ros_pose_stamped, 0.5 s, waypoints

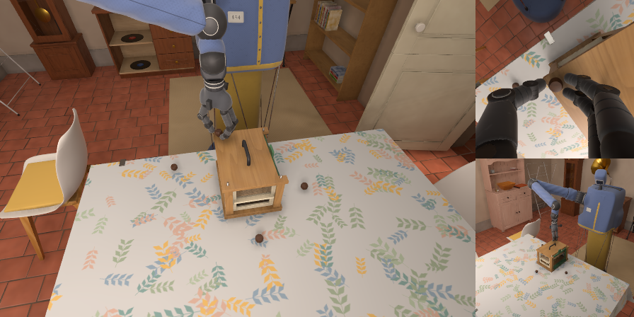R 598 -186 200, 0 0 -100, 57 82 0, 31, tips 0 -28 176, 15 26 178, -15 27 178. Base. Camera 1288 -224 785, -67 11 -73, 16 99 0
pose: {position: {x: 0.5980, y: -0.1857, z: 0.1997}, orientation: {x: -0.302, y: -0.953, z: 0.002, w: 0.002}}
gripper: {position: 0.0314}
thumb: {thumb_x: 0.0000, thumb_y: -0.0276, thumb_z: 0.1762}
index: {index_x: 0.0152, index_y: 0.0261, index_z: 0.1778}
middle: {middle_x: -0.0152, middle_y: 0.0265, middle_z: 0.1777}
base: {forward: 0.0000, left: 0.0000, turn_left: 0.000}

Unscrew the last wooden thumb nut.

pose: {position: {x: 0.5972, y: -0.1855, z: 0.2000}, orientation: {x: -0.552, y: -0.834, z: 0.001, w: 0.003}}
gripper: {position: 0.0147}
thumb: {thumb_x: 0.0000, thumb_y: -0.0200, thumb_z: 0.1754}
index: {index_x: 0.0152, index_y: 0.0197, index_z: 0.1769}
middle: {middle_x: -0.0152, middle_y: 0.0201, middle_z: 0.1768}
base: {forward: 0.0000, left: 0.0001, turn_left: 0.000}
